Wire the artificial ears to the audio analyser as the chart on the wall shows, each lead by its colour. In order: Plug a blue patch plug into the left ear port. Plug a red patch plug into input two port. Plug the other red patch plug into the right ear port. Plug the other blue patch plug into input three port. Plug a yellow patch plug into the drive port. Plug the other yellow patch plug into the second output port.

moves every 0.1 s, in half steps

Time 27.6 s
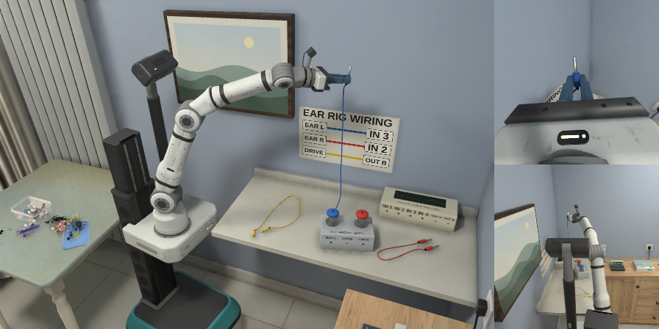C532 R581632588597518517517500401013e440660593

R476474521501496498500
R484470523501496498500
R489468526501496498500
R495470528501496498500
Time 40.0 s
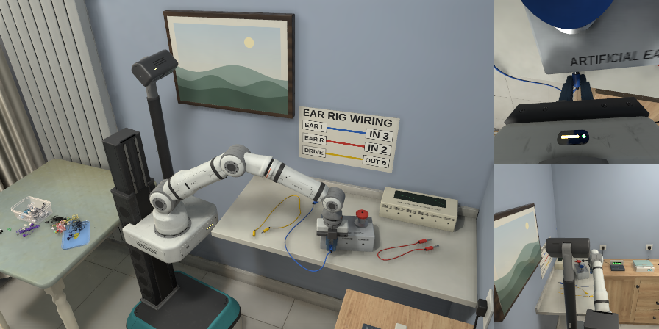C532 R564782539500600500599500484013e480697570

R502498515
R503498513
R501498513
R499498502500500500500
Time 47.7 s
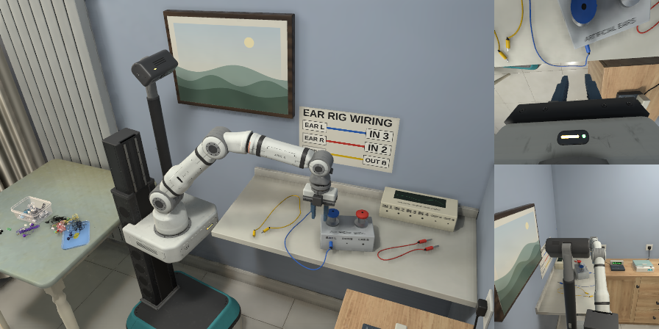C532 R552744539500600500592500460032e465679573

R456458493500512500500
R462466494500510500500
R468474496502508501500
R476484498501506502500
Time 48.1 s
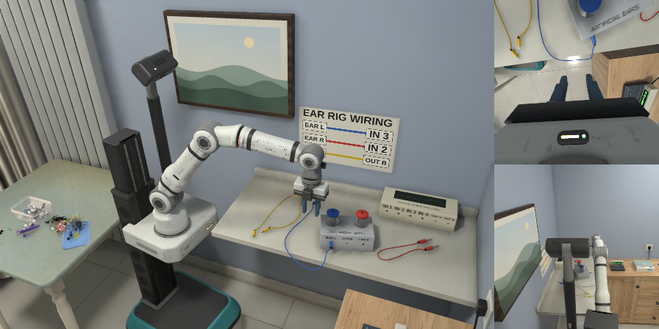C532 R543736538500600501588501453036e458673574

R482490497500504500500
R490494499500502500503
hold
hold
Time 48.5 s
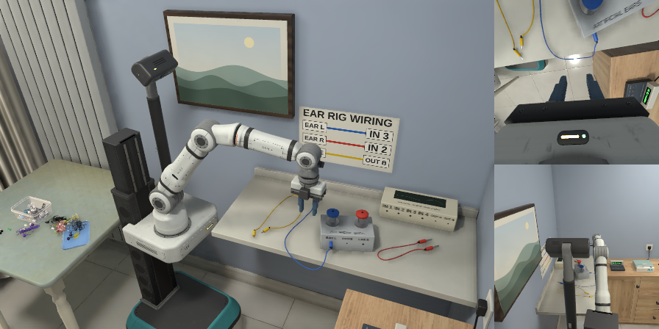C532 R541735538500600501588501452039e456672575

R502500501500500500496
hold
hold
hold
R500500508500504500500
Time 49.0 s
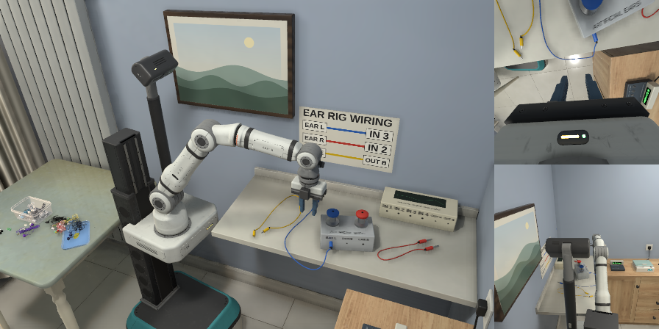C532 R542735538500600501588501452034e456672575

R501502519500506500500
R504502532498510499500
R505502543498514499500
R506504555500518500500
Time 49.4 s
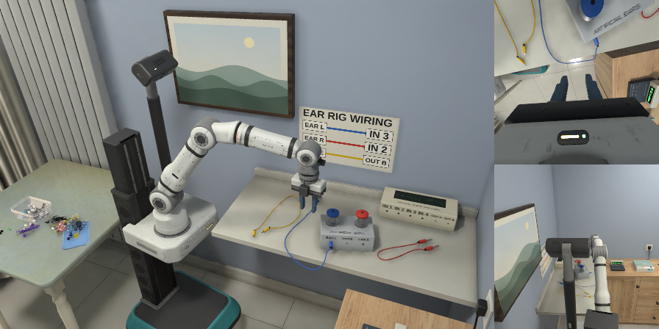C532 R542735544500600500584500445034e456671578

R508506566500520500500
R509506575500524500500
R509506583500528500500
R510504587502528501500
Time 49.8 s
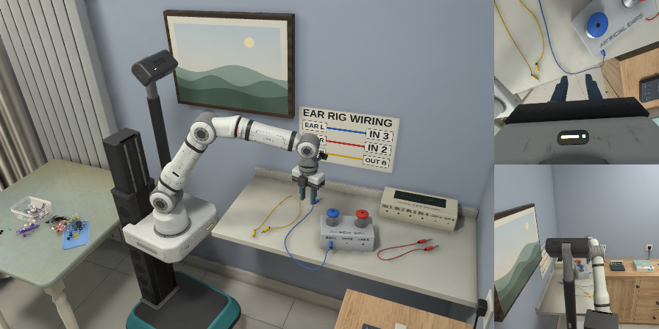C532 R544737559500600500573500432034e455669584

R512504590502528501500
R514504590500528500500
R512504590500530500500
R512504590500530500500
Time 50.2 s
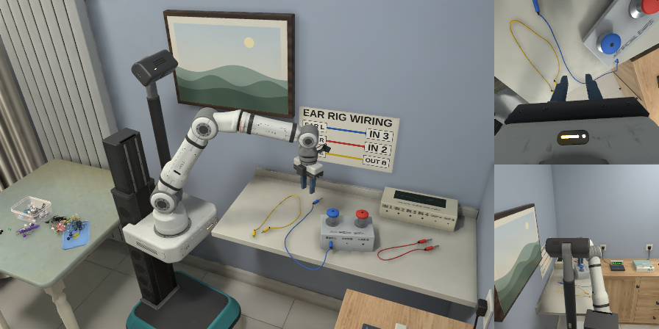C532 R546738575500600500560500420034e455668591

R512504590500528500500
R514504590500528500500
R514504590500528500500
R514504590502530501500
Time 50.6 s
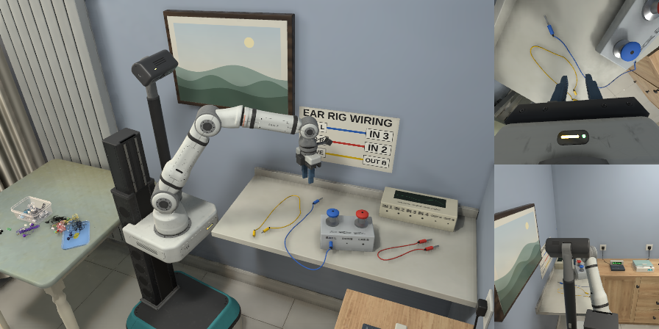C532 R549739596500600499540500408034e456668598

R512504588502528501500
R514504580500526500500
R512504571500522500500
R510502558500520500500
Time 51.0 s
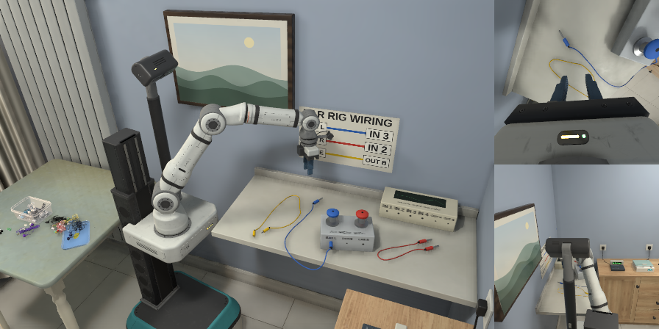C532 R552740613499600499522500402034e459671604

R506502547500516500500
R505502536501512498500
R504500526502508499500
R501500513
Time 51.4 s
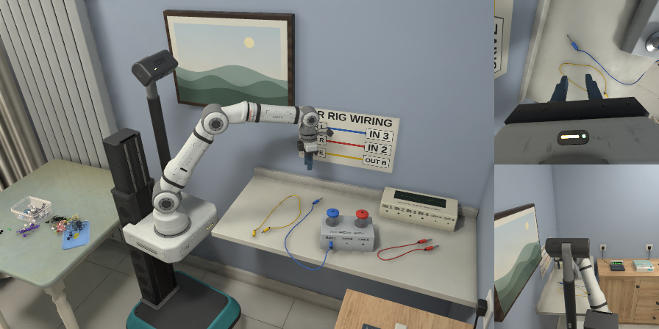C532 R553740621500600500512500401034e461672608

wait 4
B500500499
B500500497
B500500495
B500500491
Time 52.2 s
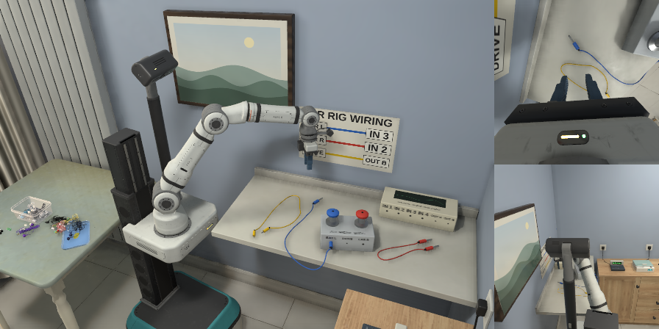C532 R553740621500600500512500401034e461672608

B500500487
B500500484
B500500482
B499499480
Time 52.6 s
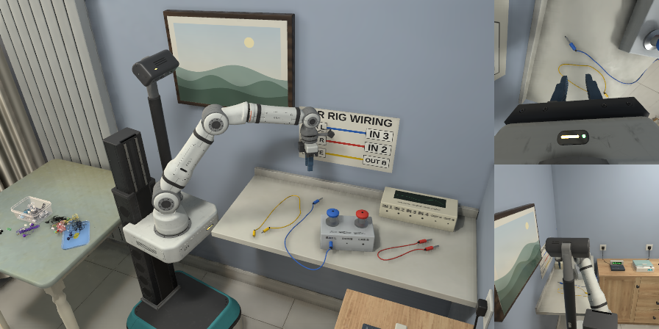C532 R554740618500600500510500400034e461672606

B499499478
R500498500 B500499476
B500499474
B500498473
